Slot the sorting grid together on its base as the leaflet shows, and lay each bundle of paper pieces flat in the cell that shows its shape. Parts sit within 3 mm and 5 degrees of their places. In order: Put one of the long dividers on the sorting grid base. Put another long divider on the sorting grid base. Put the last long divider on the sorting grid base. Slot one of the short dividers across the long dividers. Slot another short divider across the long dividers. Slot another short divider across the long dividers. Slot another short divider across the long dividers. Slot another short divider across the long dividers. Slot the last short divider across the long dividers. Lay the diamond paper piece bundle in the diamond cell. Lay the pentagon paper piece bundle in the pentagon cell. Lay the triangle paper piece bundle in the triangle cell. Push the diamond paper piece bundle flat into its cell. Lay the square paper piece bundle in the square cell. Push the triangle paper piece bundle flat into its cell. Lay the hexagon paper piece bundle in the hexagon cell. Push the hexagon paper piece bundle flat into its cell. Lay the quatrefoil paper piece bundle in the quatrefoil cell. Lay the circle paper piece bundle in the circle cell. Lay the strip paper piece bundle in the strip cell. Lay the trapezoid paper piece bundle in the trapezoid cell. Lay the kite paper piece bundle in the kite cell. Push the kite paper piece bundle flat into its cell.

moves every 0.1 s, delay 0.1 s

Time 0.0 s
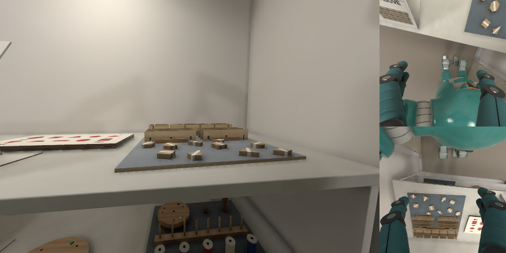C506 R516448283500600500404500473126t500425646i512574647m488574647e574427313 L447456278500600500596500528126t500575645i512426647m488426647e386434256 E484506

hold
E509500
E533499
E566499
E599498
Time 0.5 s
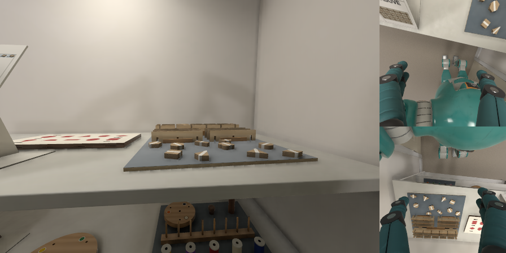C506 R519448282500600500403500477126t500425646i512574647m488574647e577427310 L449456280500600500597500524126t500575645i512426647m488426647e387434261 E488506

E621498
E630498
E623498
E601498
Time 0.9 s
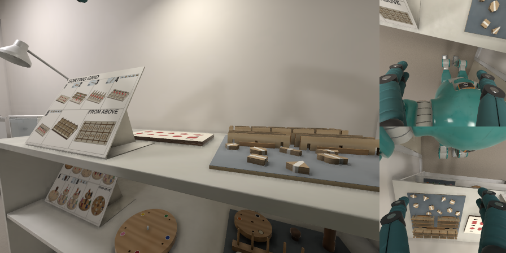C505 R540446269500600500403500523126t500425646i512574647m488574647e605425268 L478454299500600500597500477126t500575645i512426647m488426647e413432310 E521505

E567499
hold
hold
hold
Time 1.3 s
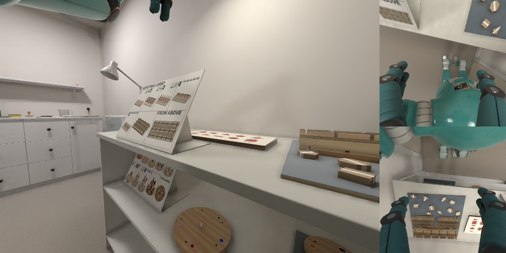C505 R550448251500600500417500555126t500425646i512574647m488574647e610426227 L501455301500600500583500445126t500575645i512426647m488426647e445433333 E534505

hold
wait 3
R500498500 L500498500
R500492499e499492498 L500492499e499492499
R499486499e499485496 L499485499e498485497
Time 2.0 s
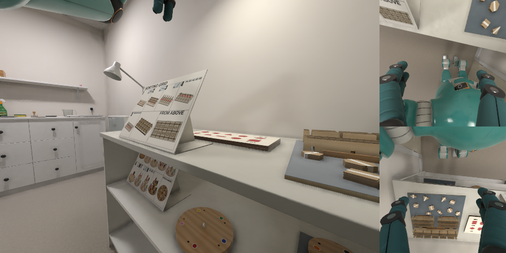C505 R550447250500600500418500557126t500425646i512574647m488574647e610426226 L503455301500600500583500444126t500575645i512426647m488426647e447433334 E534505

R499481499501500500500e498480496 L499480499e498480497
R500476499e497477496 L500476500501500500500e498478496
R500472499e495475496 L500472499e499475495
R499475500500500499500e496477496 L500475499e499478496
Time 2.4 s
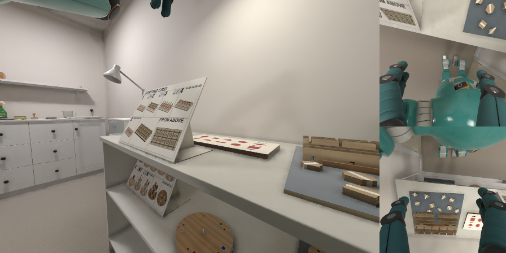C505 R547441247500600501418500557126t500425646i512574647m488574647e606419220 L499448297500600501583500444126t500575645i512426647m488426647e443425329 E534505

R499480500e497479496 L500480499e498480497
R500481500e498480496 L500481500500500499500e497481497
R500479499e498480495 L500479500e497480497
R500479499501500500500e498479495 L499479499e497479496
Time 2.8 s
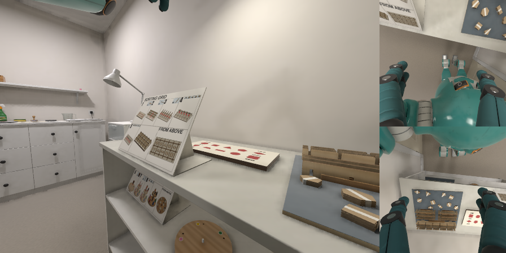C505 R550441249501600501418500557126t500425646i512574647m488574647e607420221 L502448299501600501582500443126t500575645i512426647m488426647e445427331 E534505

R500480499e498479495 L499480499501500500500e498479496
R499478499e497478494 L500478500e497477495
R499478500e496478494 L500478500e497478494
R500481500e497480494 L500480499e497480495
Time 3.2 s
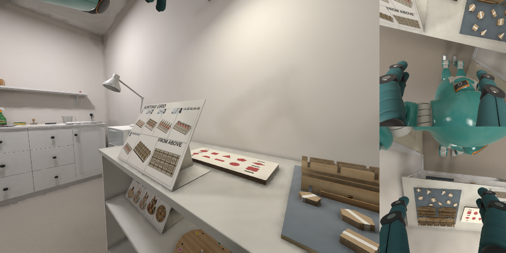C505 R550444246501600501417500556126t500425646i512574647m488574647e608423217 L503451296501600502583500444126t500575645i512426647m488426647e445430325 E534505

R500481500e497480493 L500481499e497480494
R500480500e496479492 L500480500e496480493
R501483501e496480490 L500483501e495481492
R502488502499500500500e496482487 L501489502499500501500e492482491
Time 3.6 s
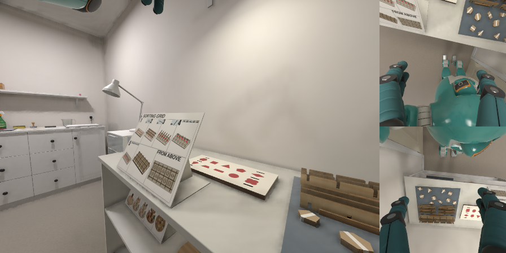C505 R549446245501600501417500556126t500425646i512574647m488574647e604424212 L502453295501600502583500444126t500575645i512426647m488426647e442431321 E534505

R502495503499500501500e498490491 L502497503e495490494
R502501504499500501500 L502502504499500501500
hold
hold
